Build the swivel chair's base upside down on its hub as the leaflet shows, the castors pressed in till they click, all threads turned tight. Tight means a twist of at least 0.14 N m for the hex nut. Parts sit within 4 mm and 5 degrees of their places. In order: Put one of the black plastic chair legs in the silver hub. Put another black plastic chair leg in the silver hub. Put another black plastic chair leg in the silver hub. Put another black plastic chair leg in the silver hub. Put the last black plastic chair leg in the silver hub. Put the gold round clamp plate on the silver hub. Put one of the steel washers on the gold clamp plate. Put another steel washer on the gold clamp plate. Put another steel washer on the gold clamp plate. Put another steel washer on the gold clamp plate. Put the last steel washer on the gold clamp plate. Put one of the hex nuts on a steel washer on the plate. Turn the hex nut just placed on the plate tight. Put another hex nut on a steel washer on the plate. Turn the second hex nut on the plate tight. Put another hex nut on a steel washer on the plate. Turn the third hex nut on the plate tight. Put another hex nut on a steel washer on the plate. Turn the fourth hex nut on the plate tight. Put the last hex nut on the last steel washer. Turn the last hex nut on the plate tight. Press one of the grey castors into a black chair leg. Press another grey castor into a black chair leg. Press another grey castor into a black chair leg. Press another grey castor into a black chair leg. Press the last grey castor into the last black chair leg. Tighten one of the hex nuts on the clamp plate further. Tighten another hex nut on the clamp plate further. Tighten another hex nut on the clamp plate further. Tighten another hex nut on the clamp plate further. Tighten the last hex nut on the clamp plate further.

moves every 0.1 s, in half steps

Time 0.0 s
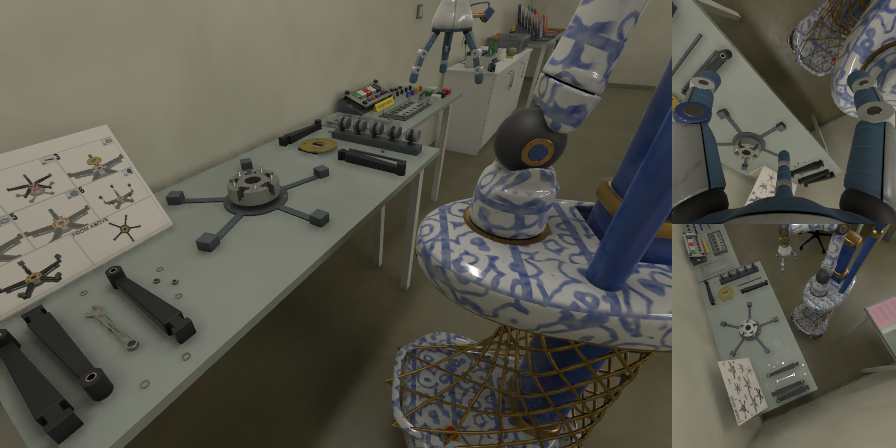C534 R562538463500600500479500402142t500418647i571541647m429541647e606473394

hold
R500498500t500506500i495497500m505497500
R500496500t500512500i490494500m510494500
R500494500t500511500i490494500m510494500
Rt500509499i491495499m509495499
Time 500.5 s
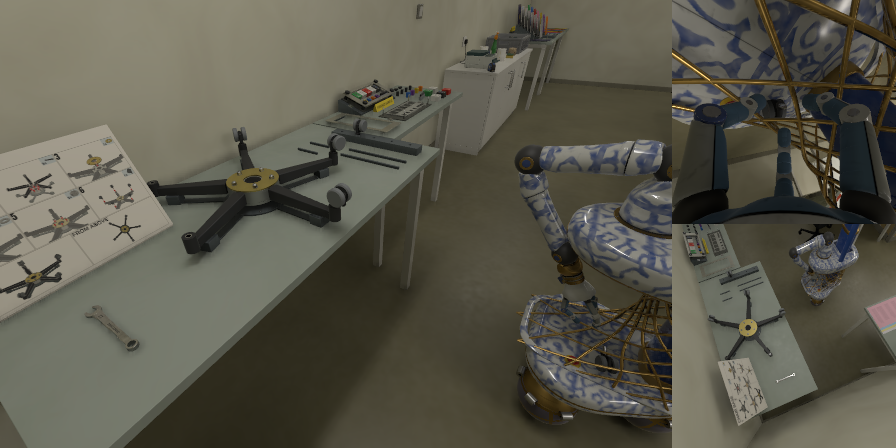C534 R704731437538583460576447462047t500468647i528516646m473516646e651611497

R495504537492502500500
R497502525494502500500
hold
hold
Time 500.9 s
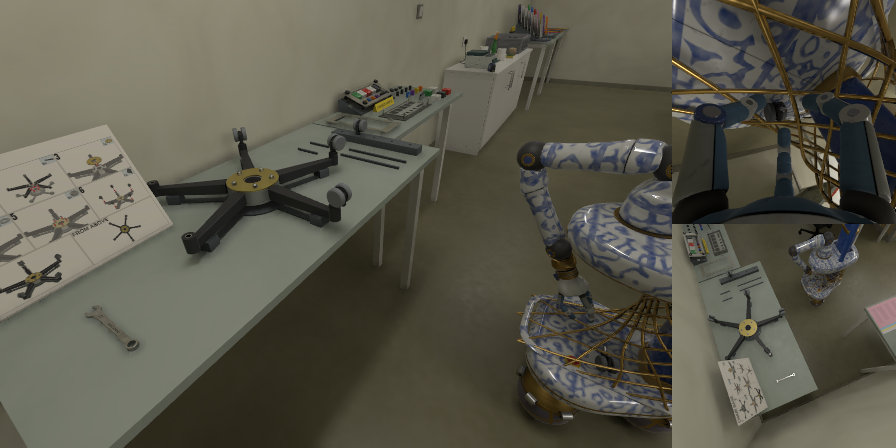C534 R703732442538582457576446463047t500468647i528516646m473516646e653609500

hold
hold
hold
R499500499
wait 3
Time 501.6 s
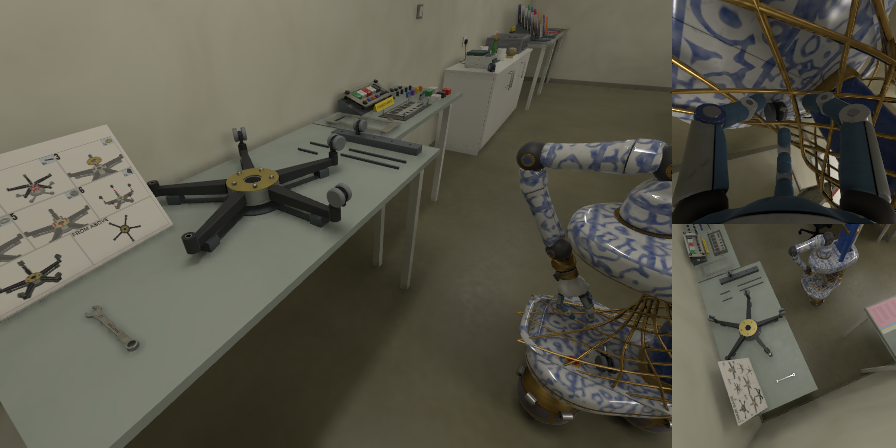C534 R703732441538582457576446463047t500468647i528516646m473516646e653609500

R508504486497502506500t500501500i499499500
R515506473497506511500m501499500
R518508467499506516500t500504499i496498499m504497499
R517506466499506516500t500502500i499499500m501499500
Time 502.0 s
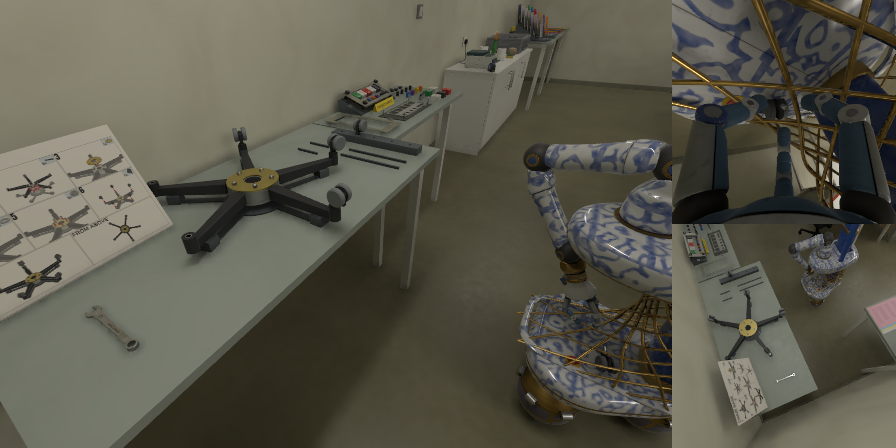C534 R706733436529584455579452461043t500471646i526515646m474515646e663613506

R515508467499508516500t500502500i498499500m502499500
R515508467499508513500t500505498i494496498m506497498e574534528
R515508470499506510500t500499500i500500501m500500501e555530515
R512506473499504507500t500499501i501501501
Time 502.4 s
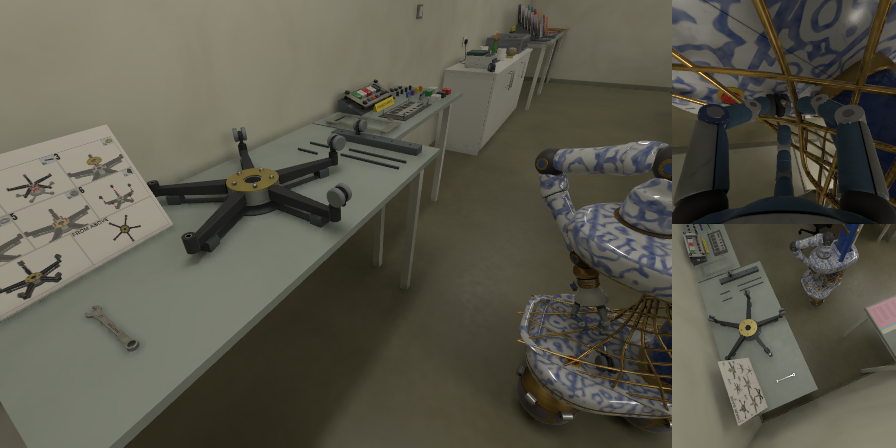C534 R708735430521586453580458458036t500474645i522513645m478513645e677620512

R513506476497504506500
R511506477497504503500
R507504484
hold
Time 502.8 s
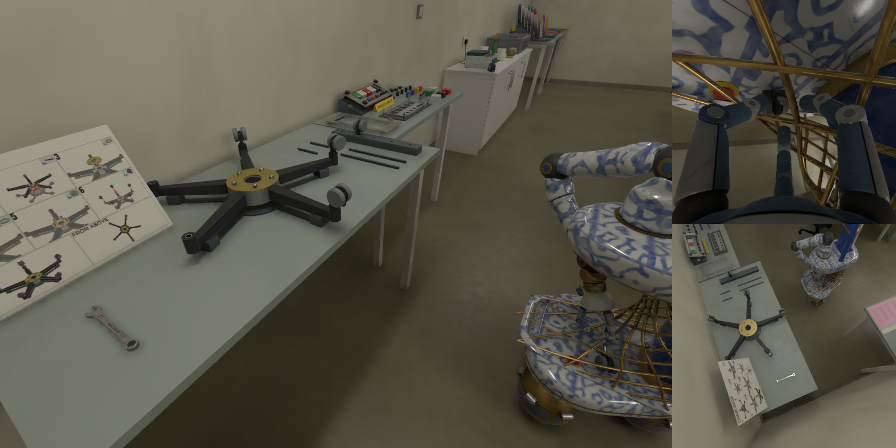C534 R710736425517585451580459457041t500471647i525515647m475514647e683625512

hold
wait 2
R503508494500504506500t500501500i499499500m501499500
R504516487499506510500t500505498i495497498m506497498
R506520483497508511500t500503500i498499500m503498500
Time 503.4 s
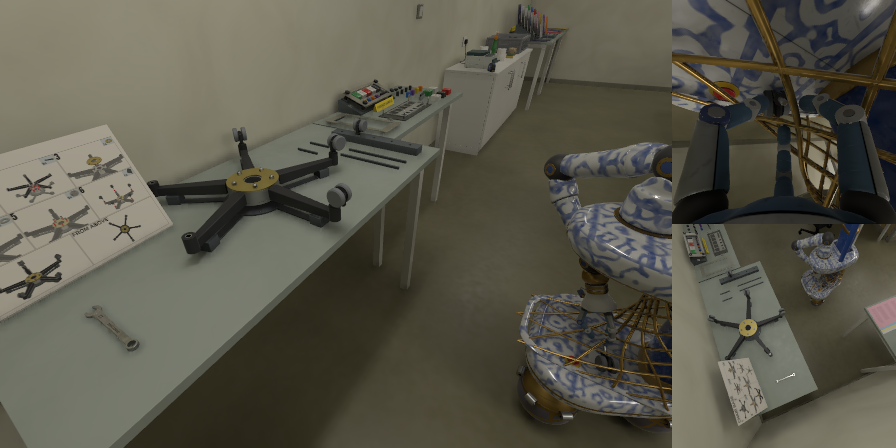C534 R710737425514586451581461455040t500472647i524514647m475514647e689627513

R506520483499508513500t500503499i497498499m504498499
R504518487500508511500t500505499i494496498m506496498
R504516490500506508500t500503500i498498500m502499500
R504514490500506508500t500502500i498499500m503499500
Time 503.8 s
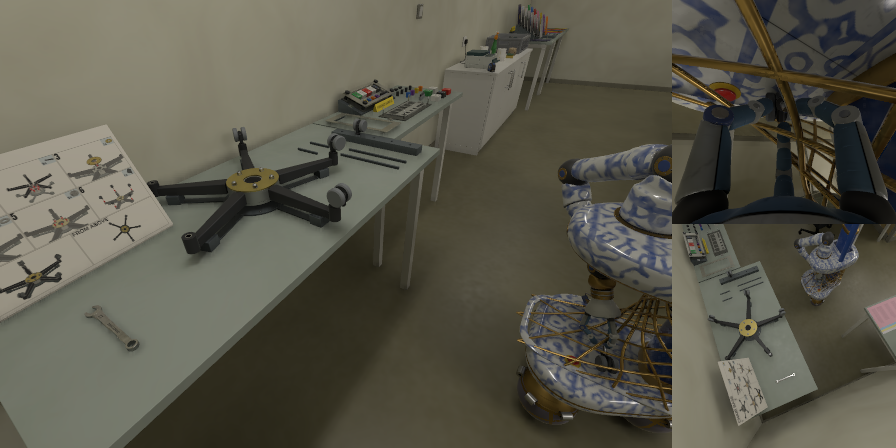C534 R711741422505586450581467451028t500477645i519511645m481511645e702632513

R503514489499506510500t500499501i501501501m499501501
R501512493t500500501m501500500
R503508494t500504499i495497498m504497498
R503506494t500503500i497498501m502499501
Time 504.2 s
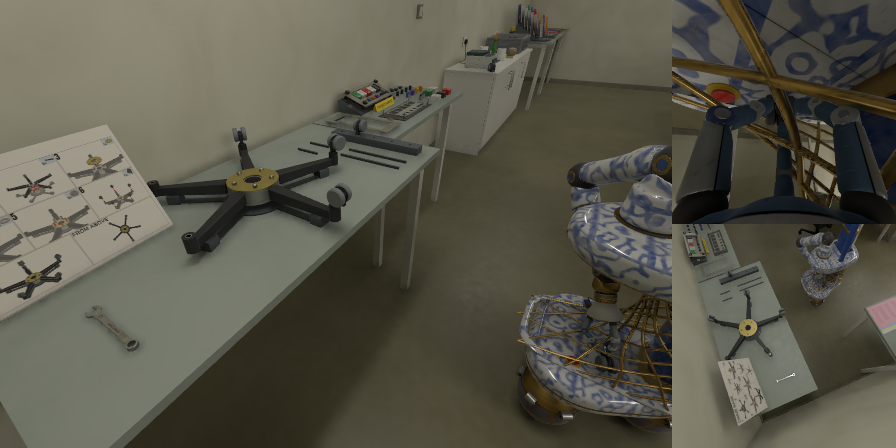C534 R711744420499586449581471449027t500478647i519511646m482511646e709634512

R501508496t500502499i498499499m502498499
Rt500500501i501501502m499500502
Rt500501500i499500500m501499500
Rt500504499i495497498m505497498
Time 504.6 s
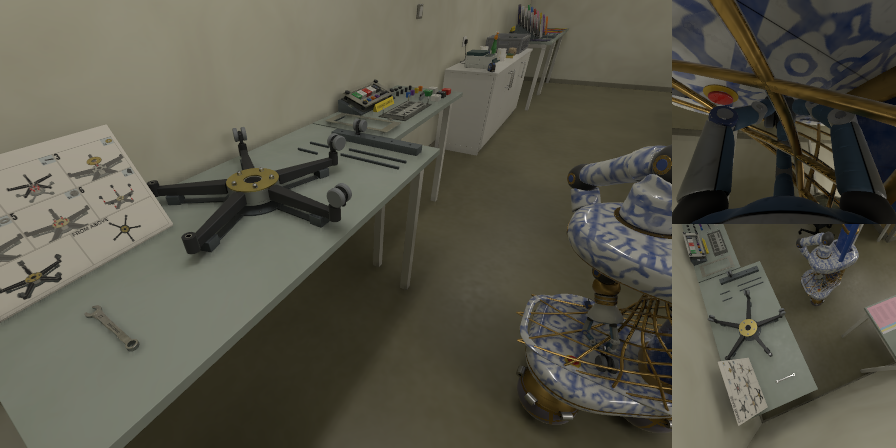C534 R711745419499586449581471449022t500481646i517510646m484509646e710635511

Rt500504500i497498500m503498500
Ri498498501m503499501
Rt500503501i499499502m502499502
Rt500504501i497498501m503498501
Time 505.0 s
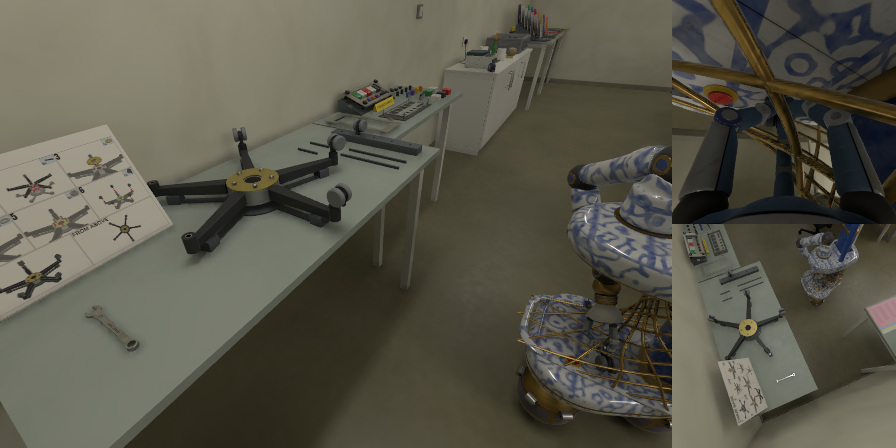C534 R711745419499586449581471449014t500485646i514508647m487507647e710635511

Rt500504500i496498500m505497500
Rt500505500i495497500m506497500
Rt500501500i495497500m501499499
Rt500503499i496498498m505497497
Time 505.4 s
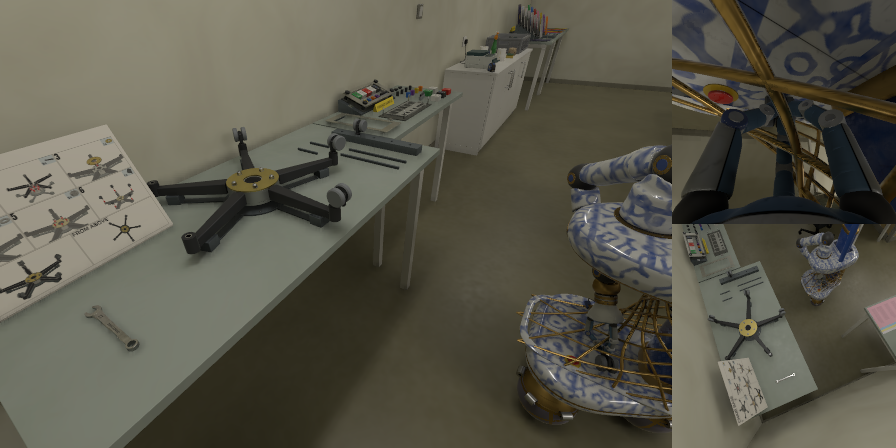C534 R711745419499586449581471449009t500488648i511506648m489506648e710635511

Rt500506496i492496494m510494493
Rt500507496
hold
R500500500i493496496
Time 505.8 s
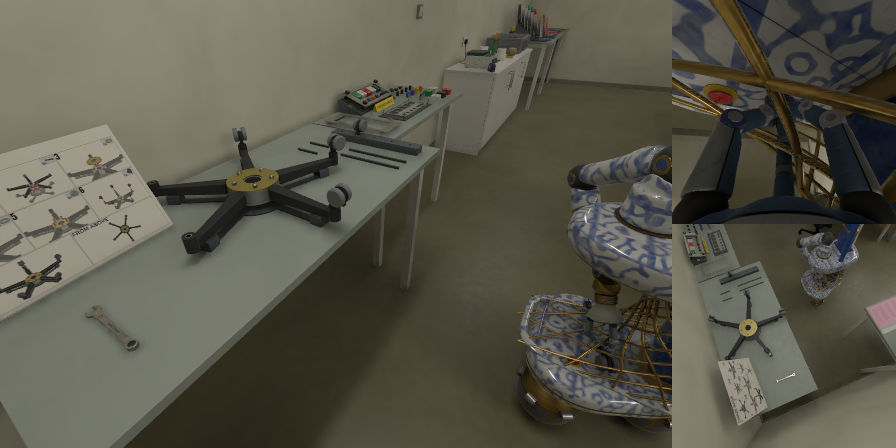C534 R711745419499586449581471449008t500488646i510506646m489506647e710635511

hold
hold
R497500503500496500500
R496500504500490500500
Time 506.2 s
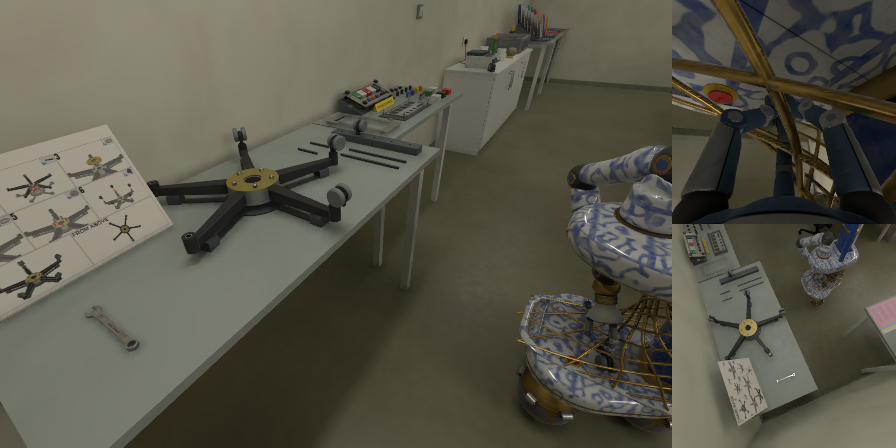C534 R711745419499586449581471449008t500489646i510506646m489506647e709635511

R496500507501486499500
R494498509503484500500
R492498509501482501500
R493500507500482500500
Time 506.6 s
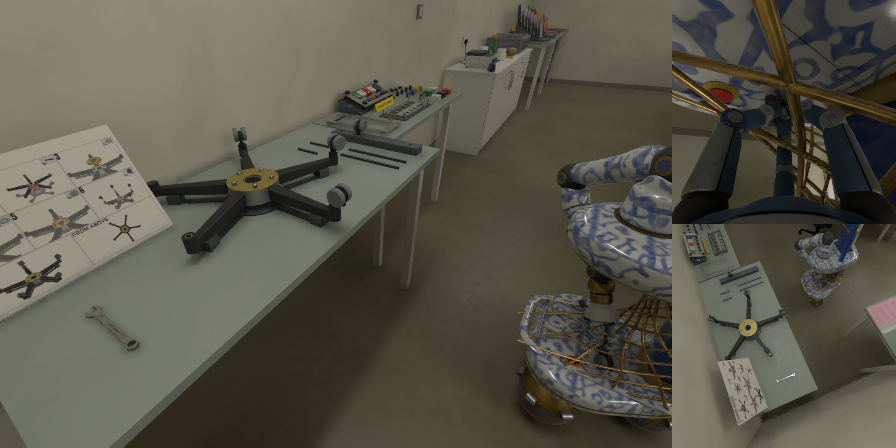C534 R710745421505586449587471459007t500489646i510506646m490507647e699634511

R493500507500482500500
R494500506500482500500
R493500504500484500500
R493502504500486500500
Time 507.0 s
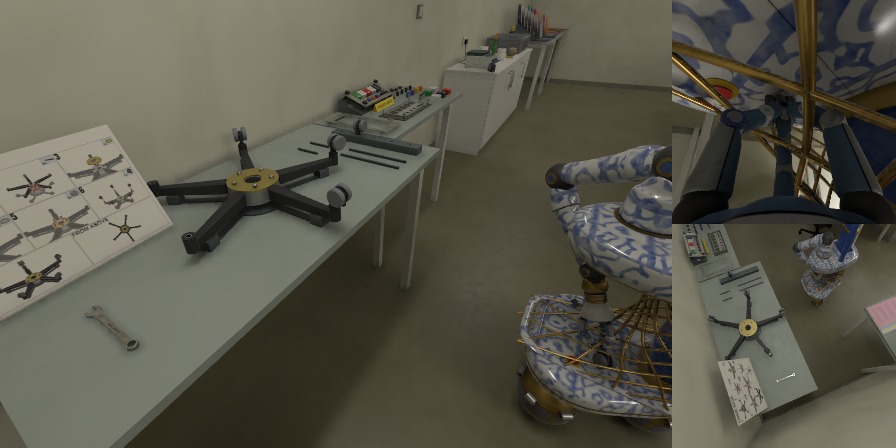C534 R709745422511586450591471471007t500489646i510506646m489506647e688633509

R496502504500488500500
R497500503501492499500
R499500501501496499500i492495496m511493494
Rt500507496i491495495m512492493
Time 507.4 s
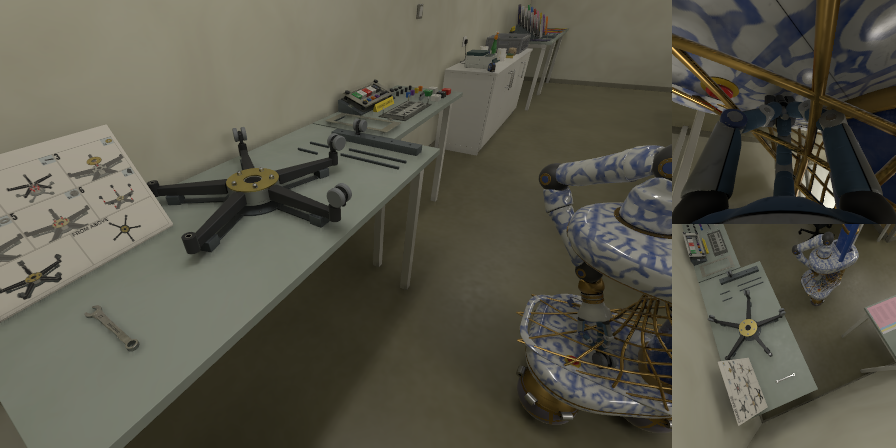C534 R708745422515586451593471477008t500489646i510506646m489506647e682632507

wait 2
Rt500504499i495497498m506496497
Rt500500501i500500501m500500501
Rt500499500i501501500m499501500
Rt500498500i502501500m498501500
Rt500498499i502501499m498501499
Rt500497500i503501500m497502500
Rt500495500i505502500m494503500
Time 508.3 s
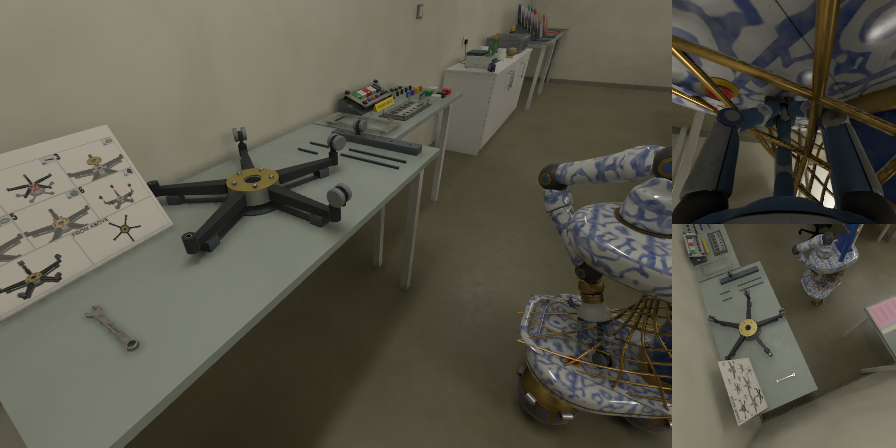C534 R708745422515586451593471477013t500486646i512508646m487508647e682632507

Rt500495500m495502500
Rm497501500
hold
hold
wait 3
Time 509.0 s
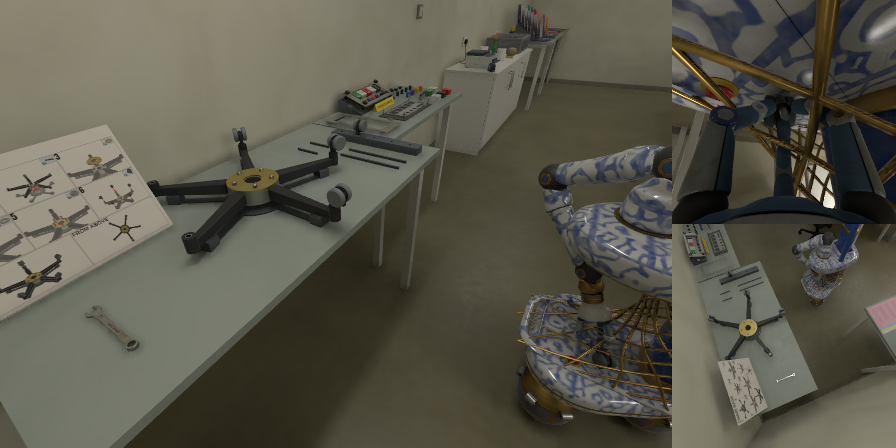C534 R708745422515586451593471477022t500481646i517509647m483509647e682632507

R500498497504504499500t500498501i502501500m498501500e491500497
R500494497507510496500t500497501i503502500m498502500
R499492496510512493500t500496500i504502500m497502500
R500492497510512493500t500498500i502501500m499501500
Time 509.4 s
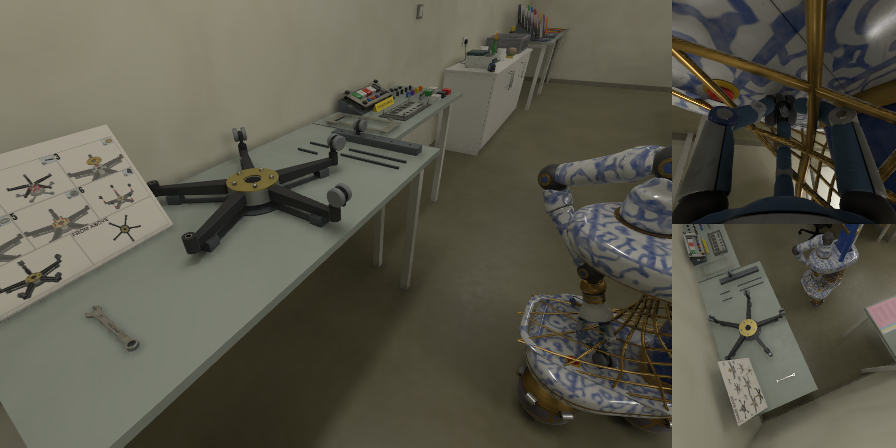C534 R708744422515588454590469470028t500478647i519511647m481511647e681633507

R501490496510510493500t500496500i503502500m497502500
R501490496507510493500t500497500
R501488499504512490500
R503488506503514489500
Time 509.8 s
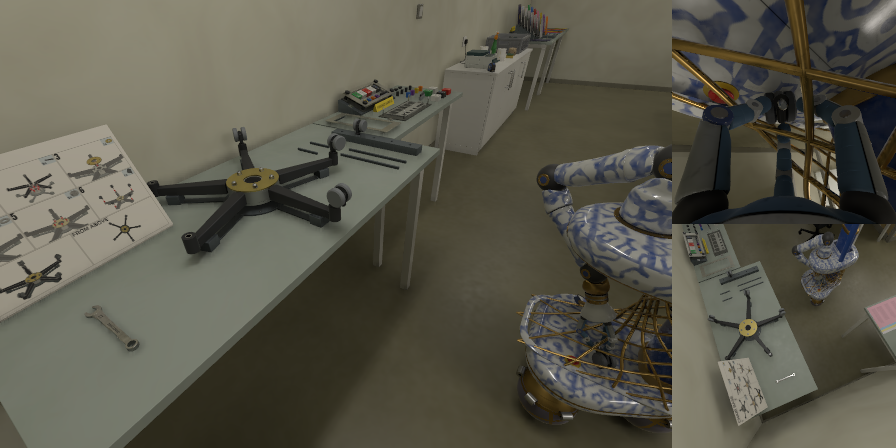C534 R709742421517589458586466461034t500475647i522512647m479512647e679632507

R504486507501514487500
R504484507500512486500
R504484507498512487500
R504486507498512487500
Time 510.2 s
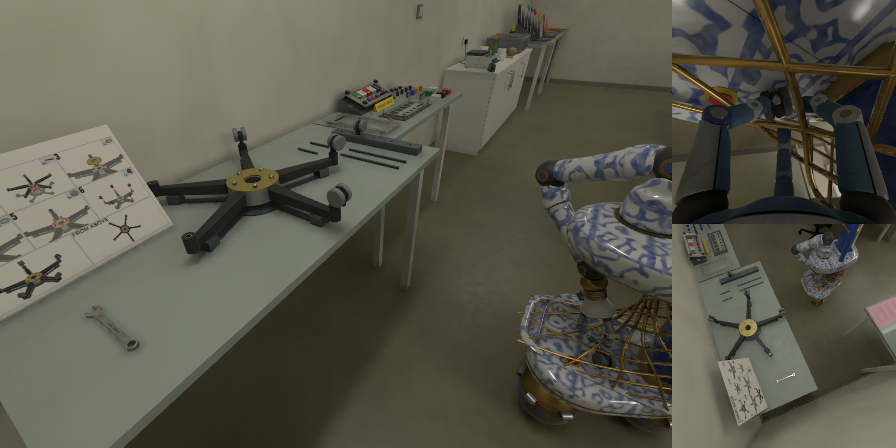C534 R710739423521587456578458454035t500474647i522513647m478513647e678629508

R506486508500514486500
R503484508501512487500
R493480513500508492500
R480476514
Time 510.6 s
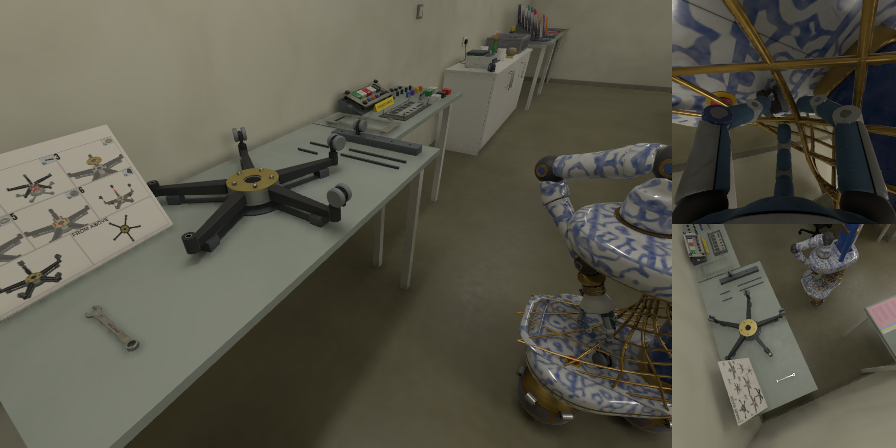C534 R710736424524586454571452448035t500474647i522513647m478513647e676625509

R475474517
R476476516501502499500t500501500i499500500
R482484510506510489500
R487492504508520477500m501499500
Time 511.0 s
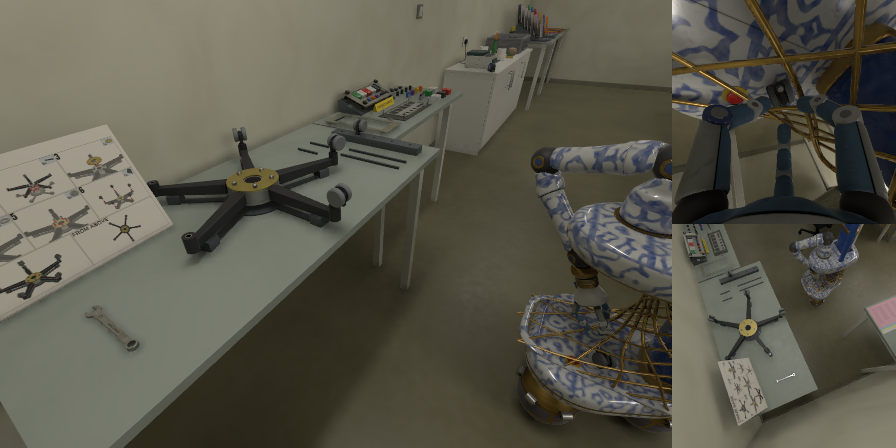C534 R705731428525586454568451446034t500475647i522513647m478513647e671618509

R492496503510524473500t500501500i499499500
R493496501510524473500
R493498501510524470500t500504499i495497498m505497498
R492498503510524470500t500502500i498499500m502499500
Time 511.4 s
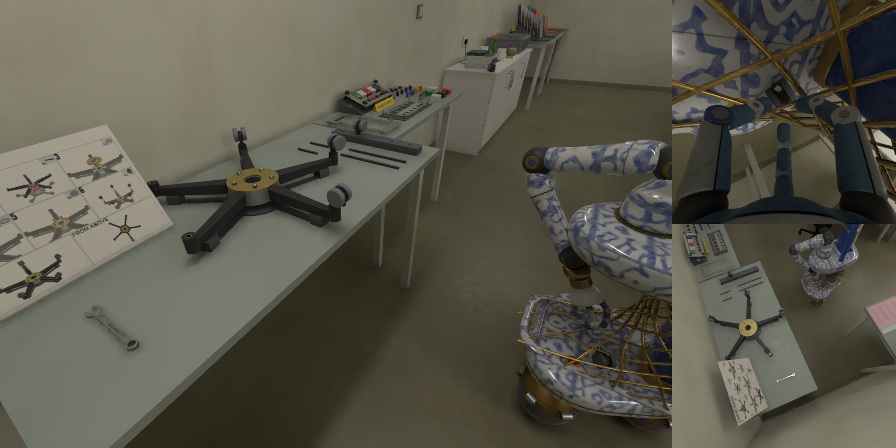C534 R704730428535582455544443431030t500477647i520512646m480512647e660615503

R493498504511522472500t500503499i497498499m504498499
R494496503511522472500t500501501i500500501m500500501
R493496501510524470500t500503499i497498499m503498499
R490498502511524472500t500501500i499500500m501500500e407488375
